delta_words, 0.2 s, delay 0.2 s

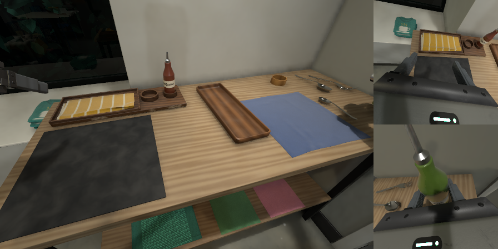R 671 244 470, 76 50 41, 47 0 -88, 53. L -332 149 284, -8 61 78, 99 0 10, 88. Base. Camera 1138, 0 64 77, 100 0 0

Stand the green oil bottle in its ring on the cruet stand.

R left 43 up 27 away 2 ccw 4 close 10 L right 0
